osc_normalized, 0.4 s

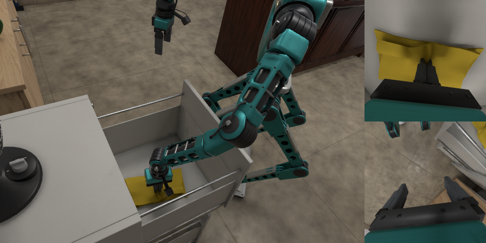R 468 62 750, 0 0 -100, 0 100 0, 94. L 324 482 388, 1 0 -100, 85 53 0, 5. Camera 195 942 1326, 11 -66 -74, -95 -28 11

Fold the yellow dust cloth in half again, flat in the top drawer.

[0.000, 0.000, 0.000, 0.000, 0.000, 0.000, -1.00, -0.001, -0.004, 0.107, 0.000, 0.000, 0.000, 0.90]
